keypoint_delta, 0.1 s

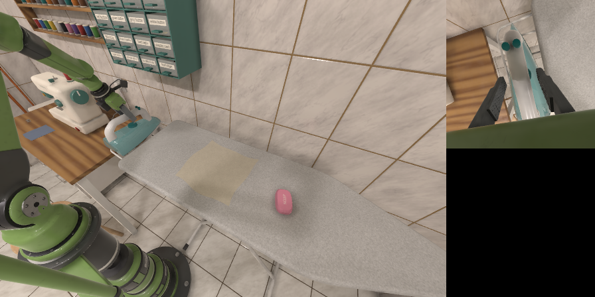R -420 410 624, 17 94 30, 86 0 -50, 59. Camera 1390, 0 70 72, 100 0 0

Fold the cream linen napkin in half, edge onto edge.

R500501499496501502504501498
